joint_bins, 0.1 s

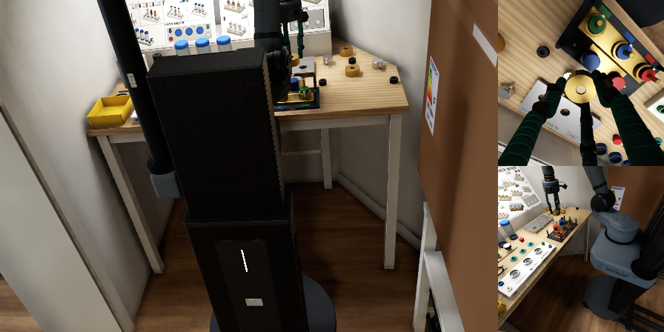R joints 32 -27 22 101 -18 66 -105, 547 -117 951, 1 0 -100, -99 14 -1, 49. Torso joints 712. Base. Camera -930 -234 1632, 78 18 -60, 11 -98 -15

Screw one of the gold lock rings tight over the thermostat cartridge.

127 116 118 143 130 121 110 87 128 128 128 128
